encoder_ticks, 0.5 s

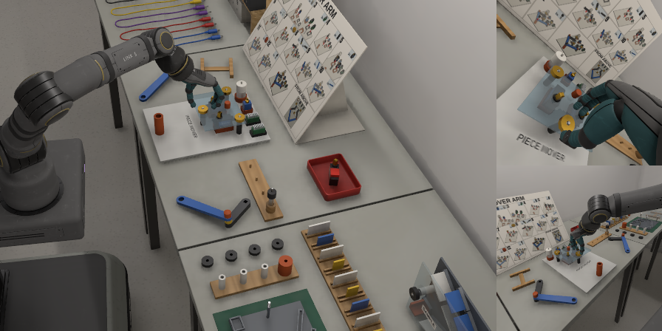R joints -118 -36 -81 111 -69 57 62, 490 107 77, 0 -1 -100, 100 -3 0, 37, tips 13 14 104, 17 64 106, 3 63 105. Torso joints 345. Camera 353 -1159 1134, 14 69 -71, 99 -16 4
707,1644,1123,3307,1267,2695,2751,37,13,14,104,17,64,106,3,63,105,345

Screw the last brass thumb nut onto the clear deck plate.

696,1328,1197,3227,1349,2735,2069,37,13,14,104,17,64,106,3,64,105,345
